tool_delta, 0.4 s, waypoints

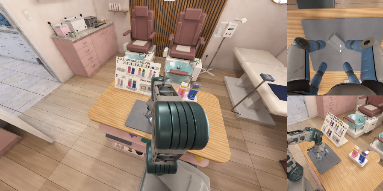R 72 577 361, 1 100 1, -44 0 90, 69, tips 0 -44 158, 45 0 158, 0 44 157, -45 0 157. Base. Camera 1566, 0 74 67, 100 0 0

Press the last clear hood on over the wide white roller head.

R514497520500501497501t500500500i499500500m500500500r500500500 B501500500
